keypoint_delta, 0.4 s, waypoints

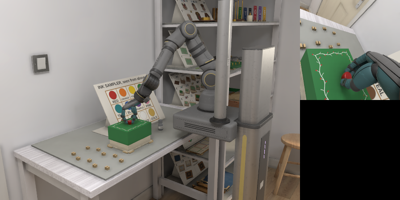R -107 434 1285, 0 100 1, -99 0 14, 14, tips 13 25 104, 17 51 105, 3 52 105. Base. Camera 559, -1 25 97, 100 2 0

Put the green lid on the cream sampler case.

R500520500485499502513499498t502519493i499488496m501492496 B500500500
